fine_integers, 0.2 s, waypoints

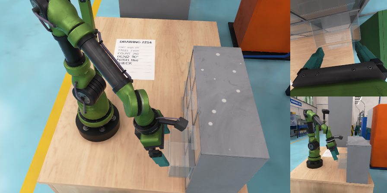R 255 -179 186, 35 0 -94, 0 -100 -1, 94. Camera 226 -514 834, -5 62 -78, 100 8 0
25548,-17895,18584,-30861,35,-5615,9400

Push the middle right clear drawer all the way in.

29390,-17897,18556,-30712,21,-6570,9400
